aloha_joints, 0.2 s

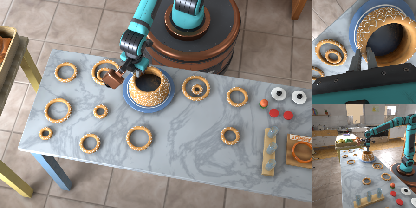R joints 5 5 105 0 70 6, 686 -60 99, 0 0 -100, 21 98 0, 16. Camera 1485 315 1620, -41 -15 -90, -33 95 -1
[0.096, 0.082, 1.835, 0.001, 1.221, 0.113, 0.14]

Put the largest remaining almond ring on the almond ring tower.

[0.098, 0.083, 1.838, 0.002, 1.218, 0.111, 0.09]
